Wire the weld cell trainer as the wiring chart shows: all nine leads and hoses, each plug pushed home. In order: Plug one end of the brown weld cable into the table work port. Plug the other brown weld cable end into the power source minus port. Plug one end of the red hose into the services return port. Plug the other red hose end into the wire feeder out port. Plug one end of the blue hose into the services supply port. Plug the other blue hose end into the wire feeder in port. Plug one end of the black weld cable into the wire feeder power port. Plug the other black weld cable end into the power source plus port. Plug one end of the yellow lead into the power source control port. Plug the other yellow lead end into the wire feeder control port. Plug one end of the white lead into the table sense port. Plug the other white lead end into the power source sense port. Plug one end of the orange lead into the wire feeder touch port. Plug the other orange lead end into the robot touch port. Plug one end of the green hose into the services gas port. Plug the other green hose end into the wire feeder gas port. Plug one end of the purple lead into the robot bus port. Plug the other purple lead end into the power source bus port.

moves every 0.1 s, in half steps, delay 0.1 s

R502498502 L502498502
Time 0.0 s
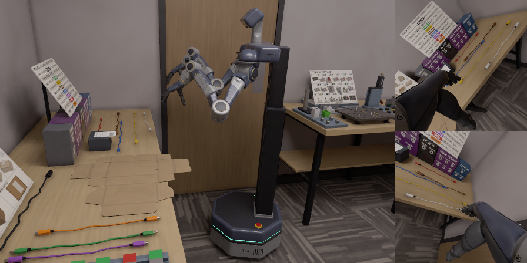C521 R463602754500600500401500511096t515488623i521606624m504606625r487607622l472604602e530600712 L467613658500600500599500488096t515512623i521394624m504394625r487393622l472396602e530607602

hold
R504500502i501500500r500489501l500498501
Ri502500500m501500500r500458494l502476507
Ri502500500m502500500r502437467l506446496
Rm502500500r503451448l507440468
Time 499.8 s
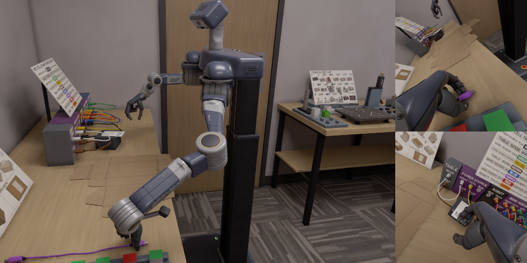C521 R416627632503598479401500486029t515525625i524569625m506569626r490540566l479540559e504582692 L456667434505600508530506405019t515471624i523437626m507438626r490459566l479461559e513593447

Li500505500m500506500e497498501
Lt500495500i500506500m500506500
Lt500499500i500506500m500500499
Lt500496499i500502499m500503498
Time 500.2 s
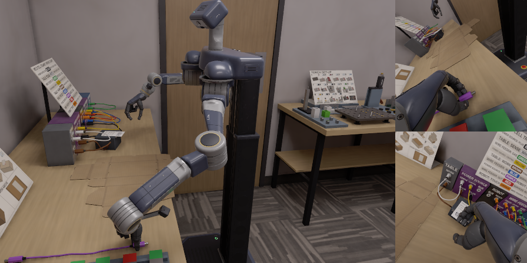C521 R415627632503598479401500486029t515525625i524569625m506569626r490540566l479540559e504581692 L456666434505600508530506405013t515471625i524443626m507443627r490459566l479461559e513592447

Lt500488497i499503498m499506497r500500499l500500499
Lt501480494i499506497m499509496r500500497l500500497
Lt502476492i498509497m499510496
Lr500500497l501500497
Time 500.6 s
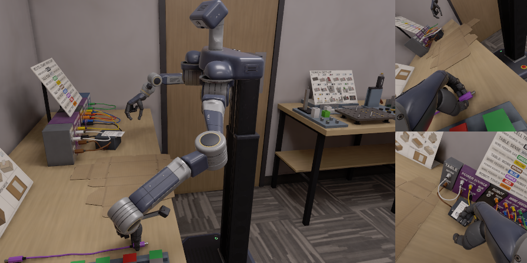C521 R415627632503598479401500486029t515525625i524569625m506569626r490540566l479540559e504581692 L456667433505600508530506405011t515470625i524444625m506444625r490459564l479461557e513592447

Lr500500497
Li499509496l501499498
Lr500500497l500500498
hold
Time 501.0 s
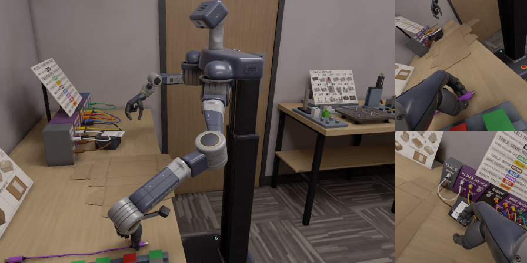C521 R415627632503598479401500486029t515525625i524569625m506569626r490540566l479540559e504581692 L456667433505600508530506405010t515469625i524444625m506444626r490460561l479460555e513592447

Lr500499497l500500498
L502504505
L504492506
L507478509502498501500r500499498l500499499
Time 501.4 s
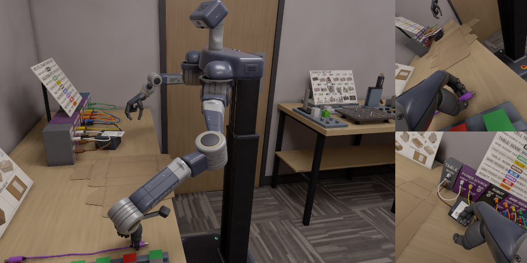C521 R415627632503598479401500486029t515525625i524569625m506569626r490540566l479540559e504581692 L456667434505600508530507405010t515469624i524444625m506444626r490459558l479460552e513592447

L508460520500494500500
L505448538500488500500e556482493
L500444564501480498500m499510495r499499499l500499499e567482497
L495446590503472499500e575488504
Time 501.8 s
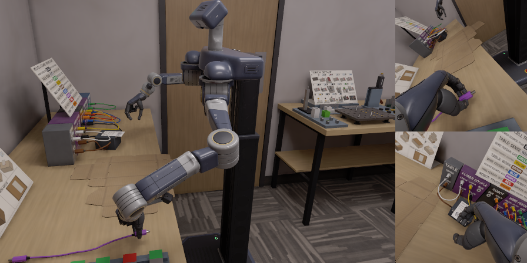C521 R415627632503598479401500486029t515525625i524569625m506569626r490540566l479540559e504581692 L457658440505600509536507407010t516469624i524444625m506444626r490458556l478459551e522589446

L492448608503466497500
L489448617503462497500
L487448621503460497500e557492513
L487448623505460498500e544480508
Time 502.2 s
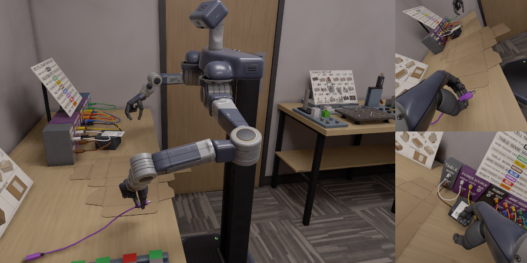C521 R415627632503598479401500486029t515525625i524569625m506569626r490540566l479540559e504581692 L454646464504599511559506420010t516469624i524444625m506444626r489457556l478458551e538588448

L487448621505460498500e528478504
L486448619503460499500e516470497
L487450617504462500500e498458489
L488452613504464500500e475452482
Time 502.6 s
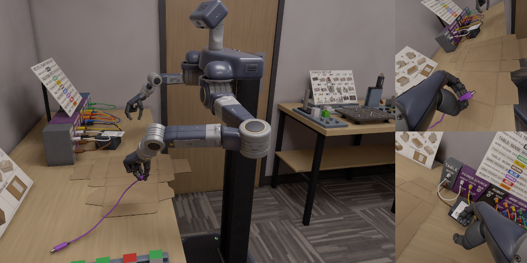C521 R415627632503598479401500486029t515525625i524569625m506569626r490540566l479540559e504581692 L451635490503599514580506441010t516469624i524444625m506444626r489457556l478458551e544582448

L491454605504466500500
L492456602504468500500e442500485
L490458601505468498500e417560493
L488456602504464500500e379570498
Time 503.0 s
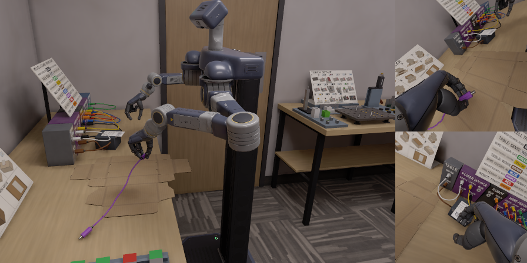C521 R415627632503598479401500486029t515525625i524569625m506569626r490540566l479540559e504581692 L449625514500599517592506462010t516469624i524444625m506444626r489457556l478458551e535575444

L488456596504464501500
L490462579506470502500
L494474557504480501500
L500488528502490501500i497510496
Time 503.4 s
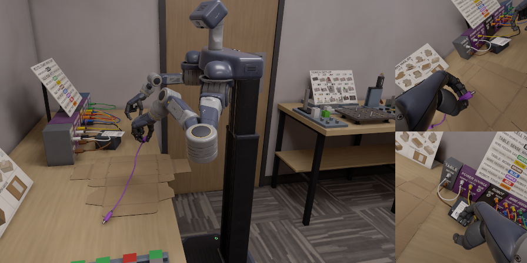C521 R415627632503598479401500486029t515525625i524569625m506569626r490540566l479540559e504581692 L446617533495598520599508485010t516469624i524444625m506444626r489457556l478458551e506586446

hold
hold
hold
hold
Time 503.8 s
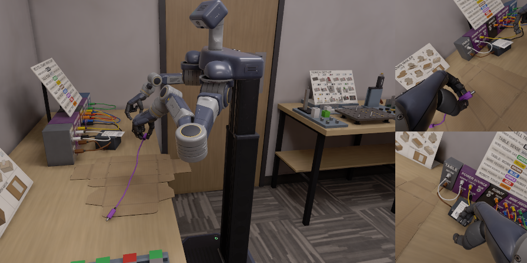C521 R416627632503598479401500486029t515525625i524569625m506569626r490540566l479540559e504581692 L446616535495598520599508487010t515469624i523444625m506444626r489457556l478458551e498586448

L500500500
L500502500
hold
hold
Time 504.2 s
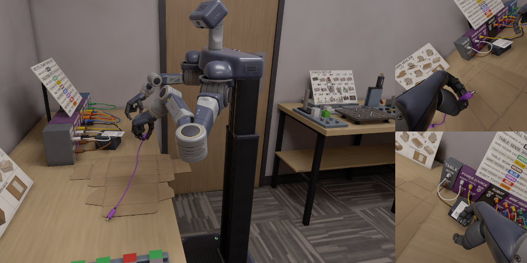C521 R415627632503598479401500486029t515525625i524569625m506569626r490540566l479540559e504581692 L445616535495598520599508487010t515469624i523444625m506444626r489457556l478458551e498586448

L503500499
L503500499
hold
hold
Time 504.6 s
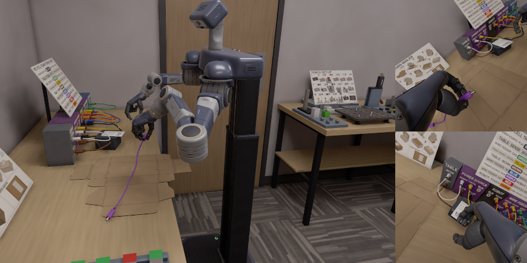C521 R415627632503598479401500486029t515525625i524569625m506569626r490540566l479540559e504581692 L446616535495598520599508487010t515469624i523444625m506444626r489457556l478458551e499587448

hold
hold
L497498520501494498500t501478493
L489498543500488500500e405496537
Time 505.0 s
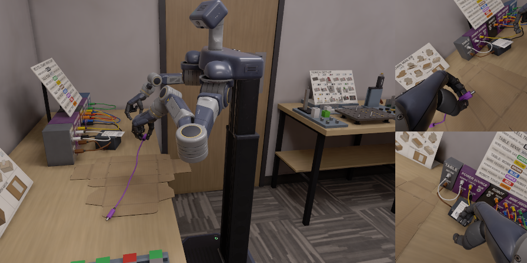C521 R415627632503598479401500486029t515525625i524569625m506569626r490540566l479540559e504581692 L445616535495598520599508488010t515469624i523444625m506444626r489457556l478458551e499587448

L481500568500482500500e366496568
L476500583500476500500e350496600
L474498593500472500500e356498626
L475498595499472502500e380500641
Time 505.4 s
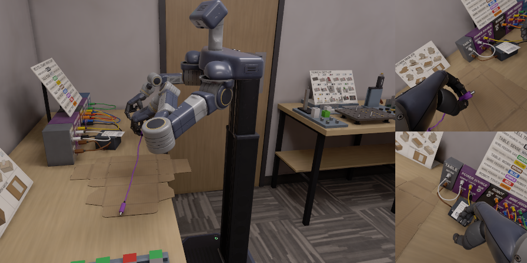C521 R415627632503598479401500486029t515525625i524569625m506569626r490540566l479540559e504581692 L440617550493598519600507503010t515469625i523444625m506444626r489457556l478458551e472586461

L478498594499472502500e407498643
L480498589500474500500e430480626
L486498572500480500500e451462597
L490498552500486500500e469458567
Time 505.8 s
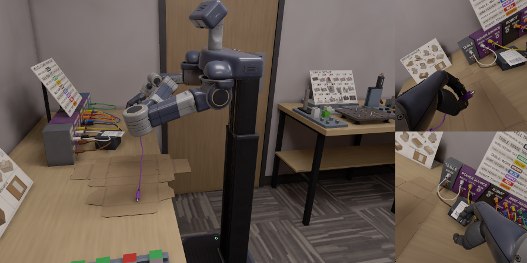C521 R415627632503598479401500486029t515525625i524569625m506569626r490540566l479540559e504581692 L435616570489598517597507524010t515469625i523444625m506444626r489457556l478458551e451584491

L495498526
L500498506501498503500
hold
L503500497500500500500
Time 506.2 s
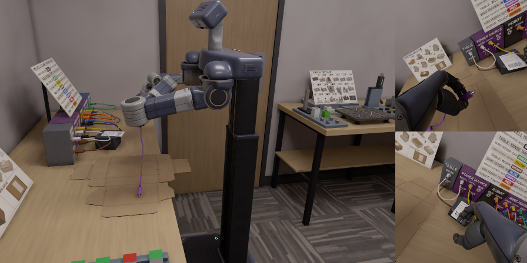C521 R415627632503598479401500486029t515525625i524569625m506569626r490540566l479540559e504581692 L433616576487598516596508529010t515469625i523444625m506444626r489457556l478458551e447579500

hold
hold
Lt500478492m500509496
hold
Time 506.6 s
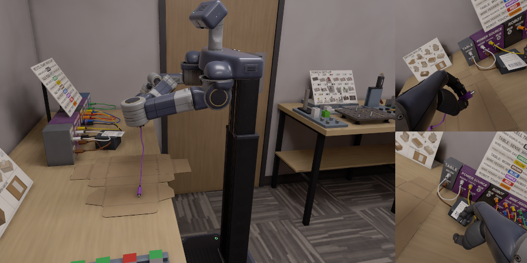C521 R415627632503598479401500486029t515525625i524569625m506569626r490540566l479540559e504581692 L433617576488598516596507529010t515469625i523444625m506444626r489457556l478458551e447579500

B500495499
B498486496
B497475492
B496465489
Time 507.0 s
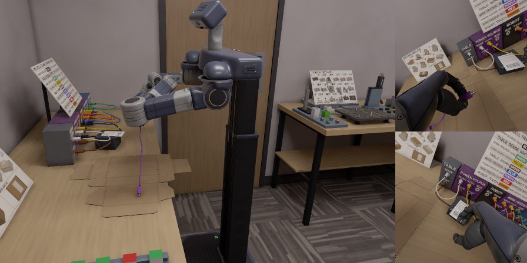C521 R415627635503598480401500487029t515525625i524569625m506569626r490540566l479540559e504581695 L433617579488598517596507528010t514469624i523444625m507443626r489457556l478458551e446579503

B495456487
B494450485
B494446483
B494444483
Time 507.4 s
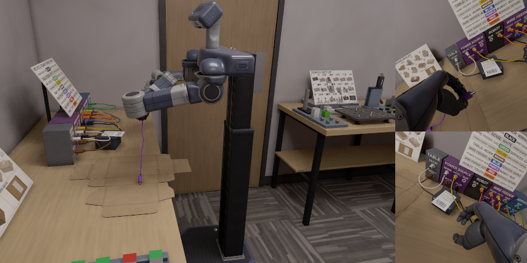C521 R416627662502598479400500491029t515525625i524569625m506569626r490540566l479540559e508581714 L431617604489598517597507524010t514469624i523444625m507443626r489457556l478458551e441579525

B493444483
B493447483
B494452485
Lt502479493m498511495 B496458487
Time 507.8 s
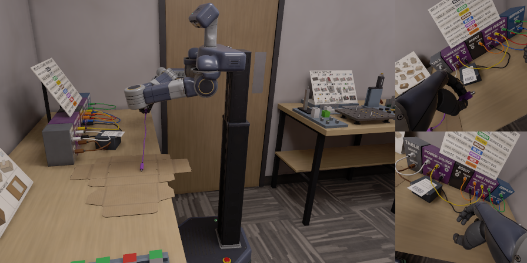C521 R419628692501598479400500496029t515525625i524569625m506569626r490540566l479540559e513581739 L431617634489598517598507518010t514469624i523444625m507443626r489457556l478458551e437579554

B497466490
B497476493
B498487496
B500494498
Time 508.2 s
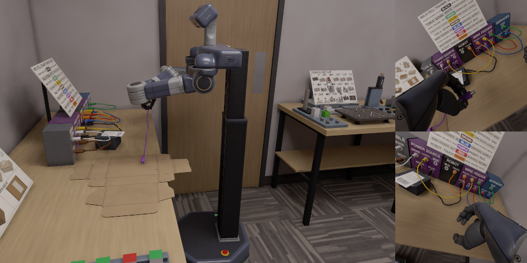C521 R420628708500598479400500499029t515525625i524569625m506569626r490540566l479540559e516581755 L431617650490598517598507516010t514469624i523444625m506443626r489457556l478458551e435579572

B504491497
B508481493
B512469490
B515459487
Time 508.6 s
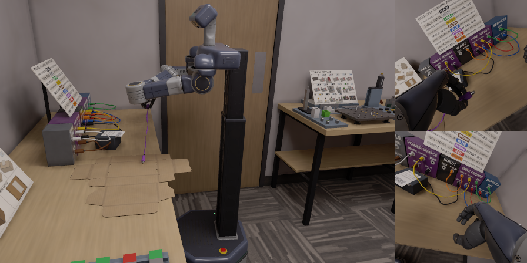C521 R419627713500598480400500500029t515525625i524569625m506569626r490540566l479540559e516581760 L429616655490598519599507514010t514469624i523444625m506443626r489457556l478458551e432579578

B517452484
B519447482
B520445482
B520445482
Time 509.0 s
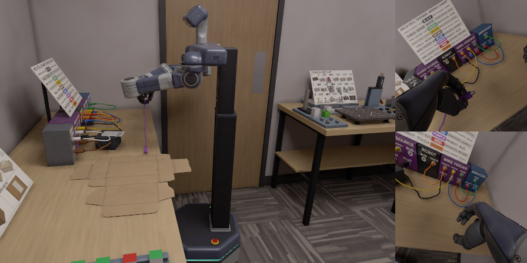C521 R413628742499598479400500505029t515525625i524569625m506569626r490540566l479540559e513581780 L420617683491598518599507509010t514469624i523444625m506443626r489457556l478458551e420579603

B519447482
B517452484
B515458486
B512466489
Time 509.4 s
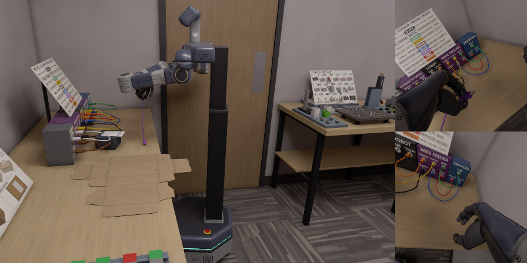C521 R409628769498598479401500511029t515525625i524569625m506569626r490540566l479540559e510581803 L413617710492598518600507504010t514469624i523444625m506443626r489457556l478458551e408579631

B509477492
B505488496
hold
hold
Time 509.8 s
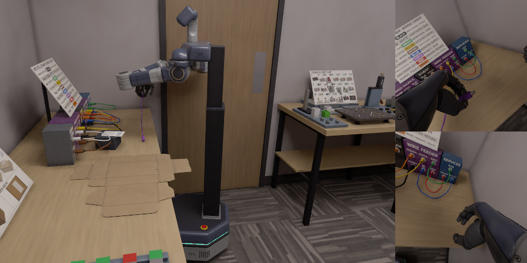C521 R408628780497598479401500513029t515525625i524569625m506569626r490540566l479540559e510581814 L410617721492598519600507502010t514469624i523444625m506443626r489457556l478458551e403579644

hold
hold
hold
hold
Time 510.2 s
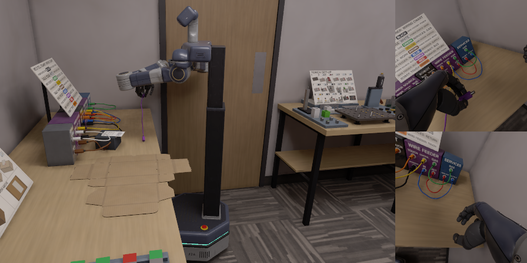C521 R408627779497598479401500513029t515525625i524569625m506569626r490540566l479540559e510581814 L411616720492598519600507502010t514469624i523444625m506443626r489457556l478458551e403579644

hold
hold
R502498496 L502498496
hold
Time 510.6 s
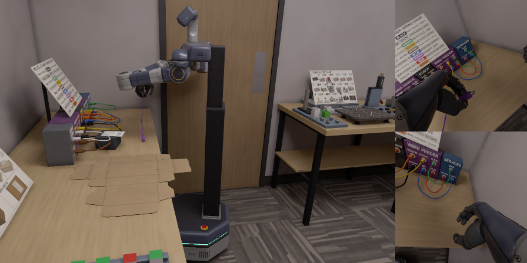C521 R408627779497598479401500513029t515525625i524569625m506569626r490540566l479540559e510581814 L410617720492598519600507502010t514469624i523444625m506443626r489457556l478458551e403579644

hold
hold
hold
hold
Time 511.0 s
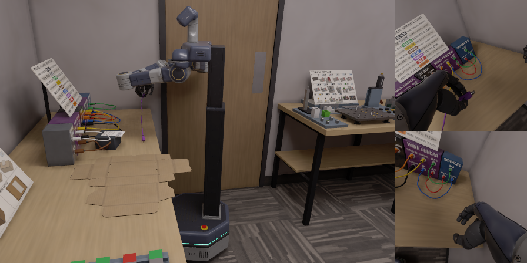C521 R408628779497598479401500513029t515525625i524569625m506569626r490540566l479540559e510582814 L410617720492598519600507502010t514469624i523444625m506443626r489457556l478458551e403579644

hold
L483500488500494498500e499484490
L460502480500486496500e496470476
L440502473500478496500e497480468
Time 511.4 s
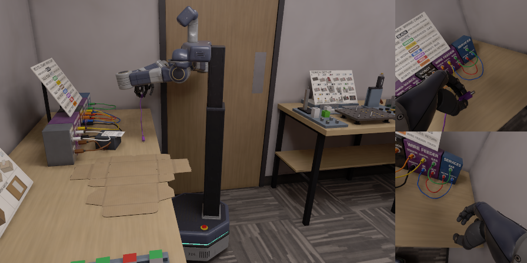C521 R408627779497598479401500513029t515525625i524569625m506569626r490540566l479540559e510582814 L407617719493598518600506506010t514469624i523444625m506443626r489457556l478458551e403578643

L425502467501472494500e499496462
L415502463501470492500e503502466
L411502460501468492500e503504468
L413504458501466492500e502502474
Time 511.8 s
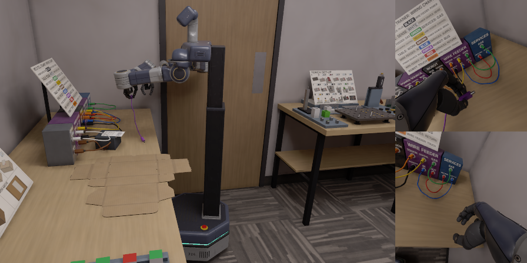C521 R408627779497598479401500512029t515525625i524569625m506569626r490540566l479540559e510581814 L390618712494598517596501527010t514469624i523444625m506443626r489457556l478458551e403576635

L420506453503464492500e502500476
L433508444503460490500
L445512435505454486500
L460516424507450485500t503478492m500511494
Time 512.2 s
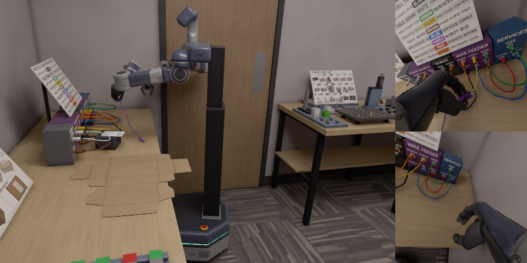C521 R408628779497598479401500513029t515525625i524569625m506569626r490540566l479540559e510582814 L373620701497598518584493553010t514469624i523444625m506443626r489457556l478458551e404576630

L471520417507448485500e509506463
L477524418510448483500e508480457
L481524420511446485500e508478458
L488526425511448487500e512496459
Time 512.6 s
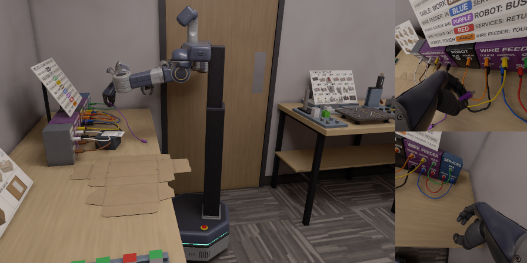C521 R408627779497598479401500512029t515525625i524569625m506569626r490540566l479540559e510581814 L366624684501597524555479581010t515469624i523444625m507444626r489457556l478458551e406577621

L494530431513452487500e514500459
L501534438513456489500e518510459
L505536442513458491500e519524465
L506536448513460491500
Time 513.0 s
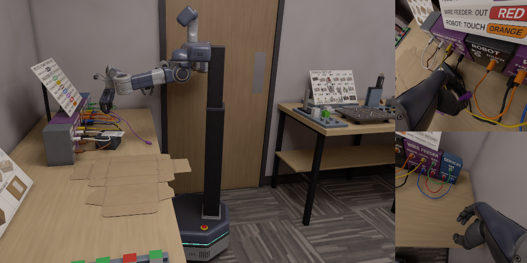C521 R408627779497598479401500512029t515525625i524569625m506569626r490540566l479540559e510581814 L365632670499594534521467592010t515469624i523444625m507444626r489457556l478458551e409577612

L506532454513464493500
L507526464508472495500
L506518476506480497500
L503510486504488500500
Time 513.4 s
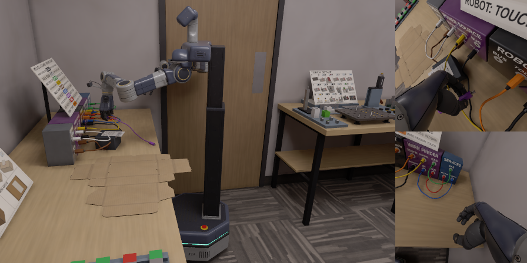C521 R408627779497598479401500513029t515525625i524569625m506569626r490540566l479540559e510582814 L366638662495591541496459591010t515469624i523444625m507444626r489457556l478458551e414584605

L503504492502494500500
hold
hold
L502500498
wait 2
L502498498
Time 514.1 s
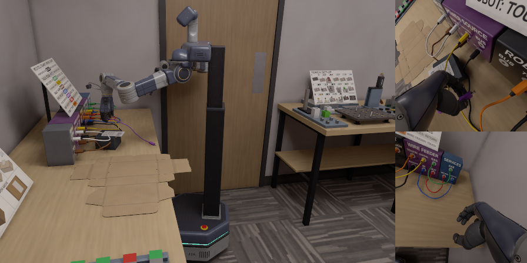C521 R408627779497598479401500513029t515525625i524569625m506569626r490540566l479540559e510581814 L366639660493591542492458590010t515469624i523444625m507444626r489457556l478458551e415586604

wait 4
L502496498
hold
hold
hold
L488500495500496502500
